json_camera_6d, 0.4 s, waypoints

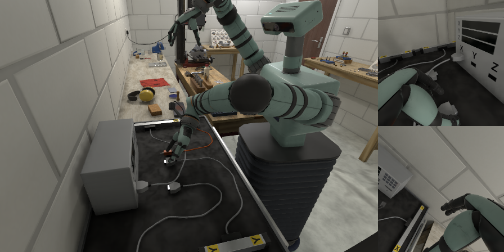R -13 -297 698, 0 86 51, -100 4 -7, 81, tips 13 -10 103, 18 89 104, 3 89 105. L -67 98 671, -61 74 28, -22 -50 84, 28, tips 13 -11 105, 13 -67 105, 5 -36 62. Base. Camera 468, 1 -86 -51
{"right": {"position": [-0.013, -0.297, 0.698], "rotation": [0.086, 0.512, -0.855, -0.996, 0.041, -0.075], "gripper": 0.081, "thumb": [0.013, -0.010, 0.103], "index": [0.018, 0.089, 0.104], "middle": [0.003, 0.089, 0.105]}, "left": {"position": [-0.067, 0.098, 0.671], "rotation": [-0.760, -0.451, -0.468, -0.218, -0.502, 0.837], "gripper": 0.028, "thumb": [0.013, -0.011, 0.105], "index": [0.013, -0.067, 0.105], "middle": [0.005, -0.036, 0.062]}, "base": [0.000, 0.000, 0.000]}

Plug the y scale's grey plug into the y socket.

{"right": {"position": [-0.013, -0.297, 0.698], "rotation": [0.086, 0.512, -0.854, -0.996, 0.042, -0.075], "gripper": 0.081, "thumb": [0.013, -0.010, 0.103], "index": [0.018, 0.089, 0.104], "middle": [0.003, 0.089, 0.105]}, "left": {"position": [-0.070, 0.123, 0.685], "rotation": [-0.753, -0.459, -0.472, -0.218, -0.503, 0.836], "gripper": 0.028, "thumb": [0.013, -0.011, 0.105], "index": [0.013, -0.067, 0.105], "middle": [0.005, -0.036, 0.062]}, "base": [0.000, 0.000, 0.000]}
